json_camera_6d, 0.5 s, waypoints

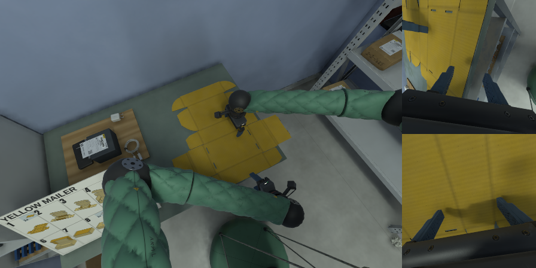R 157 -46 911, 3 39 92, -43 -83 37, 110. L 230 205 788, -25 -23 94, 35 89 31, 60. Base. Camera 1655, -3 -39 -92
{"right": {"position": [0.157, -0.046, 0.911], "rotation": [-0.904, 0.401, -0.146, -0.426, -0.827, 0.367], "gripper": 0.110}, "left": {"position": [0.230, 0.205, 0.788], "rotation": [0.905, -0.402, 0.140, 0.346, 0.887, 0.306], "gripper": 0.060}, "base": [0.000, 0.000, 0.000]}

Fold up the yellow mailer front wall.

{"right": {"position": [0.125, -0.037, 0.926], "rotation": [-0.904, 0.402, -0.147, -0.427, -0.828, 0.363], "gripper": 0.110}, "left": {"position": [0.231, 0.205, 0.788], "rotation": [0.905, -0.402, 0.141, 0.346, 0.887, 0.307], "gripper": 0.060}, "base": [0.000, 0.000, 0.000]}
